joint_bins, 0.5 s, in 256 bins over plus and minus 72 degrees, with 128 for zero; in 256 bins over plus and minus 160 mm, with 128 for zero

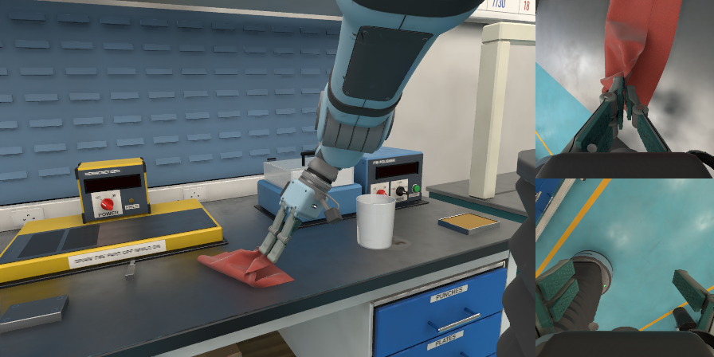R joints 68 21 46 9 -115 -16, 521 -388 244, 0 0 -100, 0 -100 0, 120. L joints 51 17 25 -22 -89 58, 425 472 53, -30 47 -83, 87 -22 -45, 2. Torso joints 406. Camera -171 233 339, 90 37 -21, 37 -93 -4

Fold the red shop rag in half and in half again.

128 128 128 128 128 128 255 115 122 148 126 123 124 3 128
